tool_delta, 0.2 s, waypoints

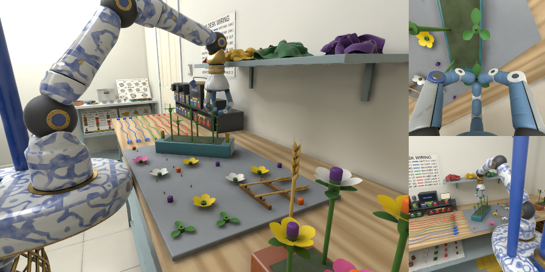R 44 169 876, 0 100 -1, 72 0 69, 8, tips 0 -12 132, 10 6 131, -10 5 132. Base. Camera 323, -1 28 96, 100 3 0

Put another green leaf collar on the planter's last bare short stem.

R500500500500500500496t500502499i499500500m503499498 B500500500
